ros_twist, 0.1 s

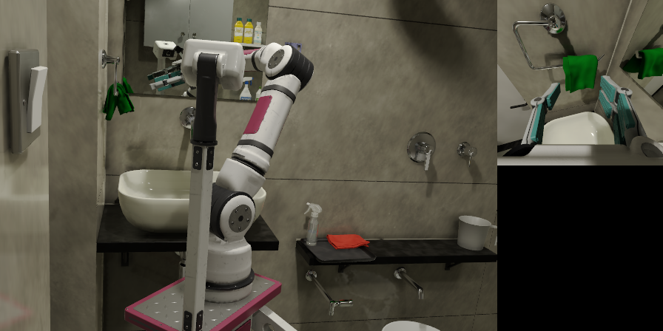R 814 -278 1222, 82 44 -37, 49 -87 4, 68. Camera -274 906 1351, 51 -83 -23, -84 -54 8

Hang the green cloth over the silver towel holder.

twist: {linear: {x: -0.107, y: -0.104, z: 0.123}, angular: {x: -0.12, y: 0.43, z: -0.14}}
gripper: {position: 0.068}
